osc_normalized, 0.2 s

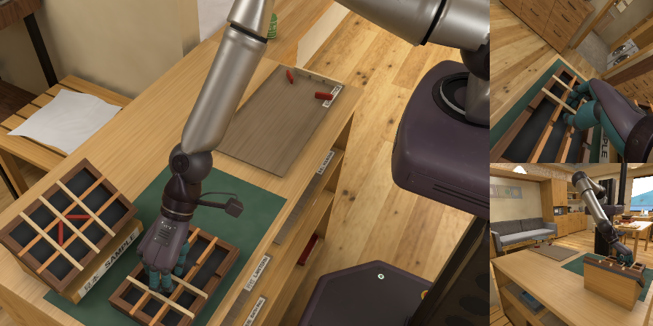R 443 367 29, 1 2 -100, -2 100 2, 19, tips 15 30 125, 24 63 125, 6 64 125, -10 41 64, -21 39 58. Base. Camera 120 689 810, 32 -61 -73, -88 -47 0

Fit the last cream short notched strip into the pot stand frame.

[-0.005, -0.001, 0.013, 0.000, 0.000, 0.000, 0.60, 0.000, 0.000, 0.000, 0.000, 0.000, 0.000, 0.000, 0.000, 0.000, 0.000, 0.000, 0.006, 0.000, 0.000, 0.000, 0.000, 0.000, 0.000]
